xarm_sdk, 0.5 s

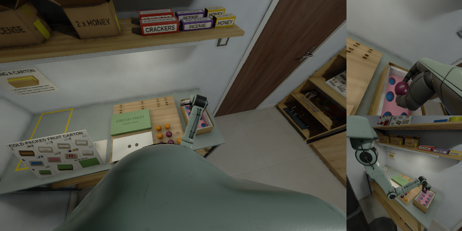R 610 -268 159, 4 -2 -100, 95 -31 5, 26, tips 20 25 148, 20 86 150, 8 54 75, -13 51 67. Base. Head -12 57. Camera 99 -15 889, 53 -11 -84, -20 -98 0
arm.set_servo_cartesian([609.7, -268.4, 159.2, 177.3, 0.1, 71.7])
arm.set_gripper_position(190)
arm.move_thumb(19.8, 25.0, 148.3)
arm.move_index(19.8, 85.6, 149.7)
arm.move_middle(8.0, 54.1, 75.3)
arm.move_ring(-13.4, 51.4, 67.0)
base.move(0.0, 0.0, 0.0)
head.move(-11.6, 57.3)

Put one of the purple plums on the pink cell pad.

arm.set_servo_cartesian([613.6, -270.5, 101.1, 176.7, 0.4, 71.7])
arm.set_gripper_position(80)
arm.move_thumb(20.6, 34.6, 146.5)
arm.move_index(21.4, 75.6, 147.9)
arm.move_middle(8.0, 54.2, 75.2)
arm.move_ring(-13.4, 51.4, 66.9)
head.move(-11.7, 57.2)
